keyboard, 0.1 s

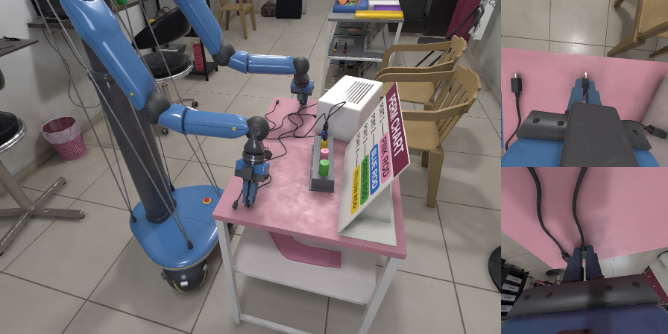R -39 674 658, -15 91 -39, 93 -1 -38, 11. L 218 674 1296, 16 91 39, 92 0 -39, 11. Base. Camera 1478, -3 64 77, 100 5 0

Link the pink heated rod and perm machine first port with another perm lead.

R> d1 r7 w1 x11 L> d1 r6 e1 x11
